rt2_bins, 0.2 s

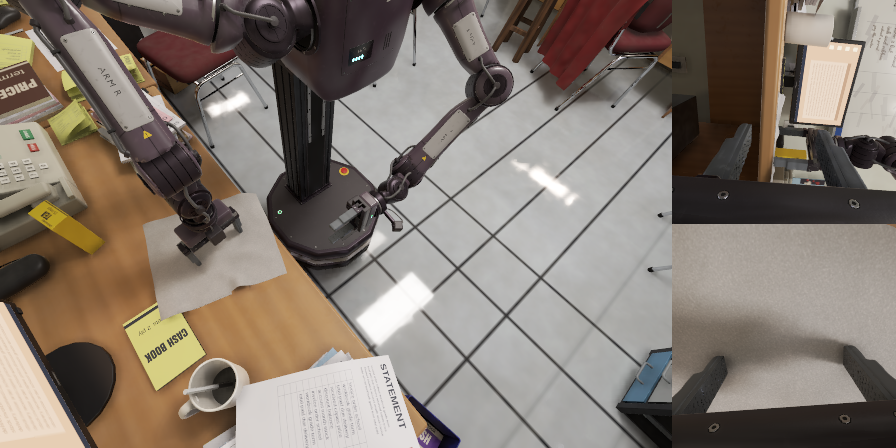R 180 -485 13, 0 0 -100, -13 99 0, 110. L 327 -243 11, 0 -100 0, 0 0 100, 60. Camera 577 -499 712, -33 34 -88, 64 77 6

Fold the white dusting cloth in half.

0 131 129 128 128 128 105 0 128 128 128 128 128 128 115
